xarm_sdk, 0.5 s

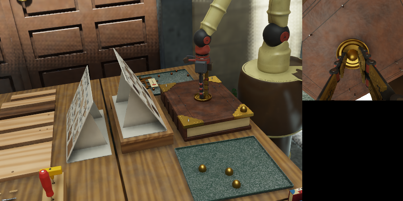R 463 -8 974, 0 0 -100, -73 -68 0, 29. Base. Camera 1263 1250 1720, -34 -82 -46, -91 42 -7
arm.set_servo_cartesian([462.7, -8.2, 973.7, 179.8, 0.0, -46.9])
arm.set_gripper_position(184)
base.move(0.0, 0.0, 0.0)

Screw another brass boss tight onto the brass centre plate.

arm.set_servo_cartesian([462.8, -8.5, 973.4, 179.8, 0.0, -47.9])
arm.set_gripper_position(118)
base.move(0.2, 0.0, 0.0)
